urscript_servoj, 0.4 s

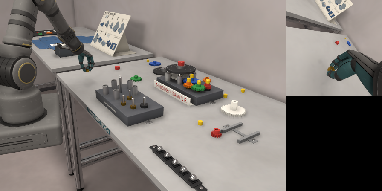R joints -49 20 15 113 -59 24 77, 317 400 68, 0 0 -100, 83 56 0, 13, tips 13 26 104, 18 52 105, 3 52 105. Torso joints 505. Base. Camera 205 -860 457, 28 87 -40, 95 -31 0
servoj([-0.8466, 0.3562, 0.2562, 1.9653, -1.0326, 0.4202, 1.3429])
rq_move(215)
set_thumb([0.013, 0.026, 0.104])
set_index([0.018, 0.052, 0.105])
set_middle([0.003, 0.052, 0.105])
set_torso([0.505])
set_base([0.000, 0.000, 0.0000])

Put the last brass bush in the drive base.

servoj([-0.6761, 0.1192, 0.3372, 2.0000, -0.6877, 0.5613, 1.0237])
rq_move(255)
set_thumb([0.014, 0.038, 0.101])
set_index([0.018, 0.045, 0.103])
set_middle([0.003, 0.048, 0.104])
